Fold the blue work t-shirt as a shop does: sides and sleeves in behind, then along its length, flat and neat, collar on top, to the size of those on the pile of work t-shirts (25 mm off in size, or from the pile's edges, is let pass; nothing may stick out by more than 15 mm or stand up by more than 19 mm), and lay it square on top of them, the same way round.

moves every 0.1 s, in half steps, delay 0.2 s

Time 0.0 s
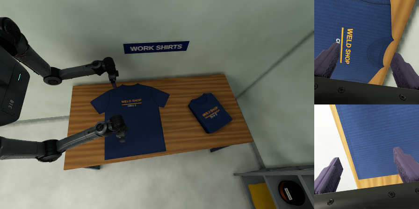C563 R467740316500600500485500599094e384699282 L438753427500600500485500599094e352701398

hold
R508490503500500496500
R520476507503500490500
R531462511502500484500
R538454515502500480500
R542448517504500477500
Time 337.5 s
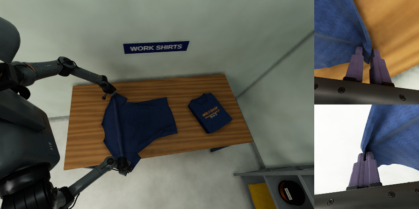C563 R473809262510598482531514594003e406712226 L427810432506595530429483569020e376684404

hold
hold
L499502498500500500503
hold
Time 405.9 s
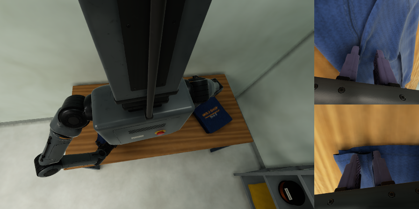C563 R555806385489590542523544413026e609684378 L445803325516579560528438574029e393688265

R507454484496500500504 L494468481
R507452486490500497500 L498466479498500501500
R510450487486500497500 L501464482494498500500
R510450487483500496503 L501464482490498502500
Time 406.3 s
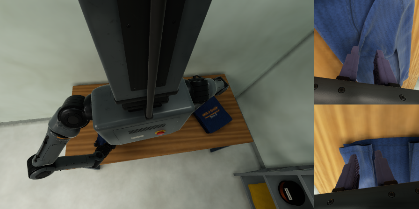C563 R556796382490591539523540412030e615677378 L444796320516579559528439574029e389682263

R512450487482500494507 L501466482488498503500
R513452488481500497500 L501468482487498501500
R516454491481500497512 L502470484487496501504
R519458492482500494500 L503472486488496503500e483484505
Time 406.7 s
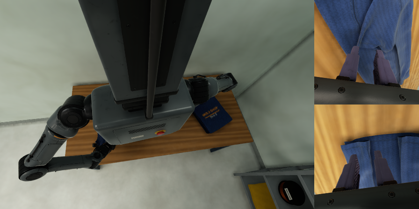C563 R559785379493596527524528407037e623666377 L444789316514584552527446580029e384677262

R517462493483500496504 L503474486490498502500e484486504
R515468494484500498500 L502476488490498502500
R516472496486500497504 L503480490490498502500
R514478498488500496500 L504484494492498501500
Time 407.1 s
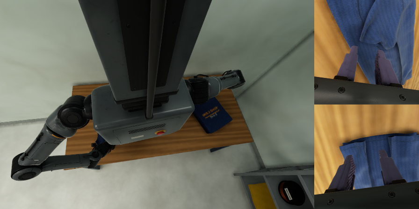C563 R562776377495599515525516404046e628658376 L444783313512589545526454585033e381673262

R511486500492500497500 L500488496
L498494496498500501500
R501500497497500499500 L502500499498500501503
R500500500
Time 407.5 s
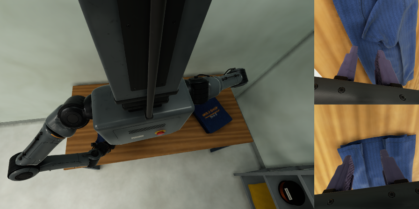C563 R565773377497600509525510404050e629655376 L445780312511590541526457587033e380672262

L500500500
L497500499500500500495
hold
hold
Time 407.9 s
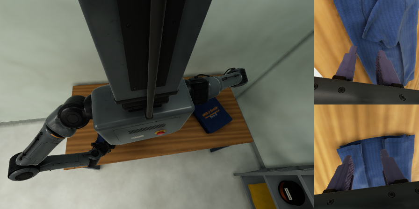C563 R565773377497600508525509404050e629655377 L445780312511591541526458587036e380672262

L500500500500500500505
hold
hold
B499499502
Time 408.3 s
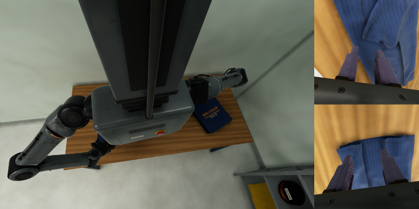C563 R565773377498600508525509404050e629655377 L445780312511591541526458587031e380672262

B496494509
L502500499 B491486518
B486478528
B482472537
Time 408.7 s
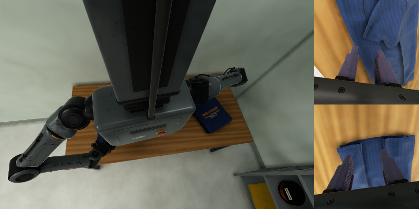C563 R566773378497600508528509404050e630655379 L447780309509591541523458588031e385672258

B479466545
B476459552
B473454559
B471450565
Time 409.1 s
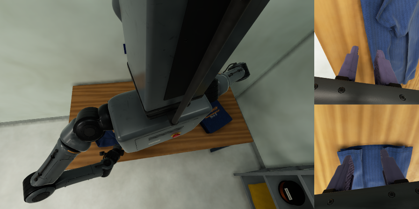C563 R573773381496600508540509409050e637655391 L465780297504591542511458590031e409672238

B469446570
B468443574
B467441576
B466440577
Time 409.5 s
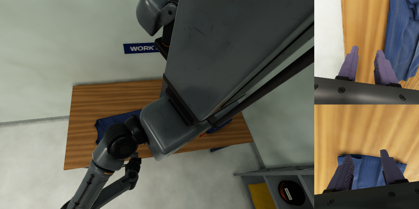C563 R584773388495600507559509420050e643655411 L496780284495591542492458590031e454672214

B466440578
B467440577
B467442574
B469445570
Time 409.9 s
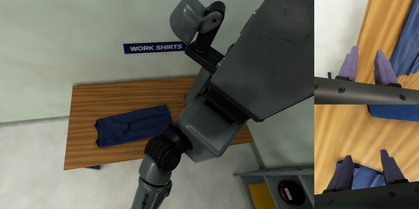C563 R593773399493600505576509436050e645655435 L532780276485591540471458586031e508672199

B471450566
B473454560
B476459554
B479464547
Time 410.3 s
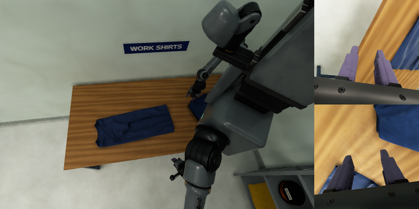C563 R599773410492600504588509453050e643655456 L564780278477591536454458578031e556672196

B482471538
B486478529
B490485520
B495493510
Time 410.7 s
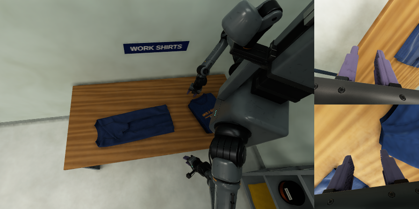C563 R602773417492600503593509464050e639655468 L583780282473591533445458572031e585672200

hold
hold
hold
hold
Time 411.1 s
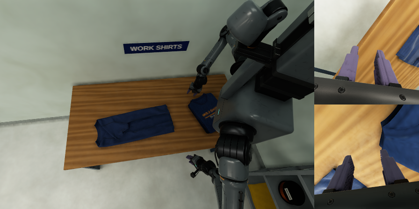C563 R601773417492600503593509465050e639655470 L586780282472591532444458571031e589672200

R491500499500498500500 L498500512499496498500
R480500498499496498500 L493500525500490494500
R472500496499494498500 L491500532500488494500
R472502494499492498500 L490500534500488494504
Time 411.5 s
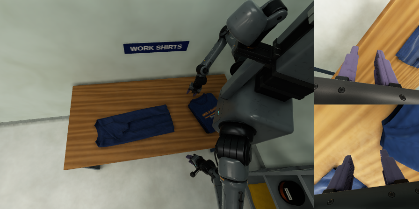C563 R600773417492600502594508467050e637656470 L585780285473591531440459569031e590674201

R471502492499492498500 L491500536499486492500
R467502492501492497500 L488500539498484490500
R465502493501492497500 L490502543498482490500
R466504490499490498503 L490502545498482490500
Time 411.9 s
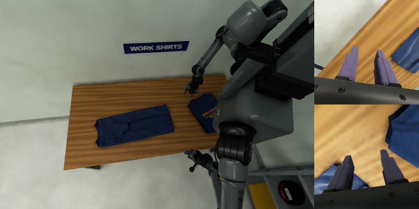C563 R593773416494600502596507473050e630659469 L583780293476593527431464562035e593679205

R466506490499490498500 L489500546498482490500
R463506489498490496500 L487500547498480490500
R462506487498488496500 L487502548497480488500
R463508489501488497495 L488502550499480487500
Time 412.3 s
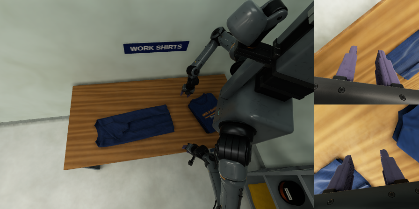C563 R585774414495600501598505480053e622662467 L580781303479595523420470552035e597687212

R463510489501490497500 L486500551499478487500
R464510487498490496494 L488500550497478488504
R466510486498488496504 L487500553497478488500
R467510488501488497500 L488502550499478487500
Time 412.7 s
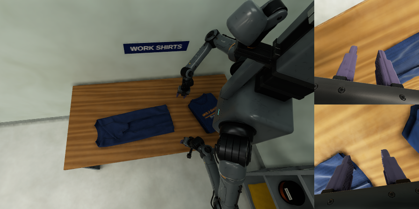C563 R577776411498600500599502488047e614666464 L577781314485597519410479538035e600696222

R469512487501488497500e459508484 L487502548499478487500
R468512485499488498500 L488500550497478488503
R471514486499488498500 L488500550497478488500
R472516485500488500503 L487500548499478487500
